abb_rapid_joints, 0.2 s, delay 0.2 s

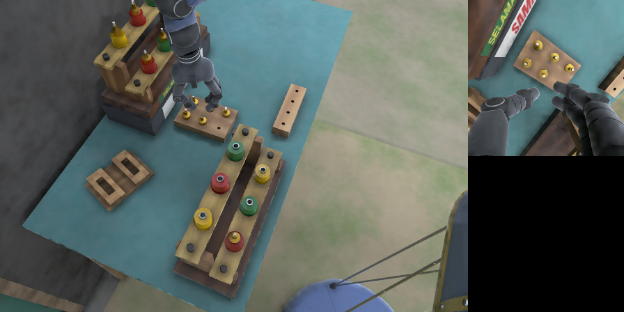R joints 96 37 -124 92 -64 6 -70, 779 -309 148, -8 -4 -100, -83 -56 9, 24, tips 0 -24 177, 15 23 178, -15 22 178. Torso joints 891. Base. Camera 425 231 944, 20 -46 -86, -90 -43 2
MoveAbsJ [95.7,37.3,-123.6,91.6,-64.4,5.6,-70.4], vmax, fine, tool0;
g_MoveTo 23.9;
Set_thumb [0.0,-24.1,176.9];
Set_index [15.2,22.7,177.9];
Set_middle [-15.2,22.0,177.8];
Set_torso [890.7];
Set_base [0.0,0.0,0.0];

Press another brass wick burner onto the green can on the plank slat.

MoveAbsJ [92.9,36.3,-125.1,88.4,-61.0,4.3,-70.6], vmax, fine, tool0;
Set_thumb [0.0,-24.0,176.9];
Set_index [15.2,23.1,177.7];
Set_middle [-15.2,21.6,177.5];
Set_torso [888.7];
